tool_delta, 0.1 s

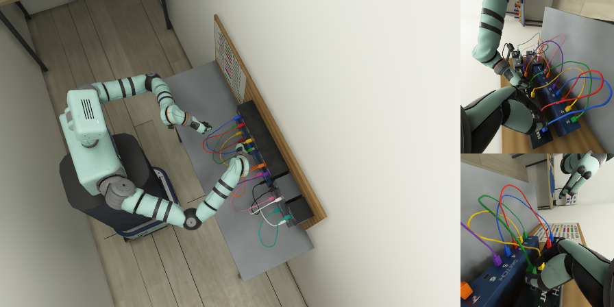R 111 1486 569, 56 79 25, -42 0 91, 4, tips 14 27 104, 14 50 105, 6 38 52. L -73 1450 679, 49 70 51, -72 0 70, 0, tips 13 -32 104, 13 -47 106, 5 -36 62. Base. Camera 2576, 2 94 35, 100 -2 0

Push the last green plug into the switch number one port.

R494499502502503500496t501512497i502489496m500500500 L500500500t500500500i500500500m500500500 B500500500
